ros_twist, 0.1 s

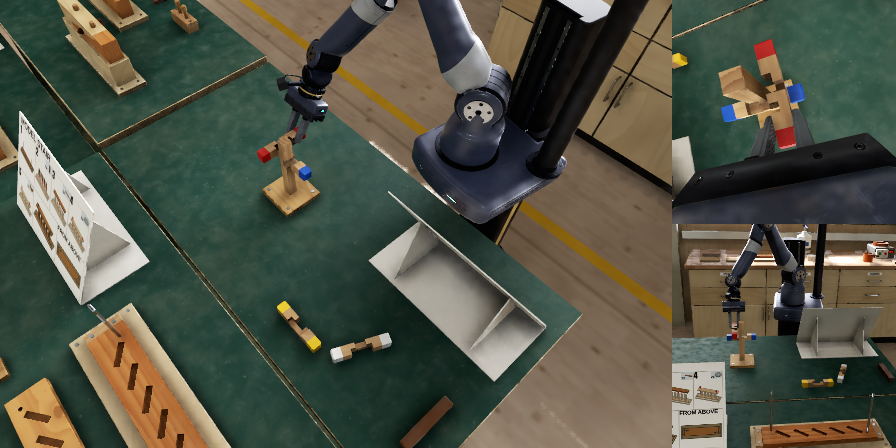R 407 -293 960, 49 7 -87, 14 -99 0, 25. Base. Camera 811 547 1902, -30 -47 -83, -84 54 0

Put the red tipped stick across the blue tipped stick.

twist: {linear: {x: -0.004, y: 0.024, z: -0.013}, angular: {x: 0.00, y: 0.00, z: 0.00}}
gripper: {position: 0.001}
cmd_vel: {linear: {x: 0.000, y: 0.000}, angular: {z: 0.00}}
